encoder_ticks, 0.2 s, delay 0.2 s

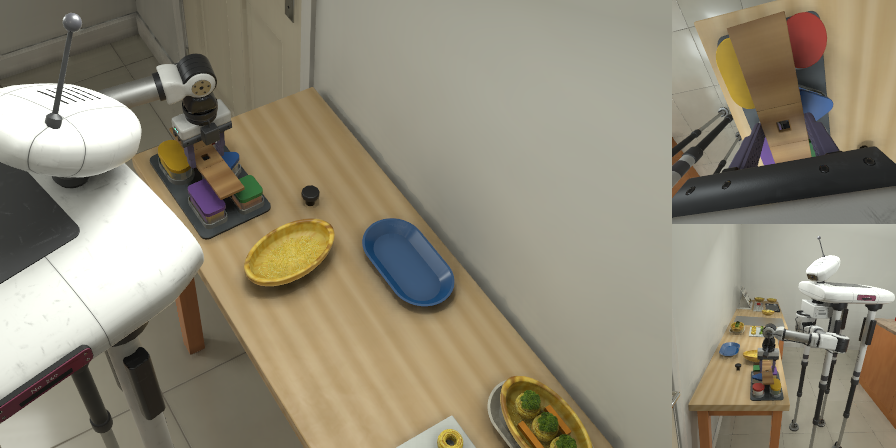R joints -101 95 80 122 80 95 78, 551 253 96, 0 0 -100, 98 -17 0, 55. Torso joints 601. Base. Camera -113 -763 1418, 45 42 -79, 73 -69 5
900,3134,2963,3441,2960,3130,2930,55,601,0,0,2048

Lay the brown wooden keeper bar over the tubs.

901,3132,2966,3441,2963,3128,2930,42,601,0,0,2048
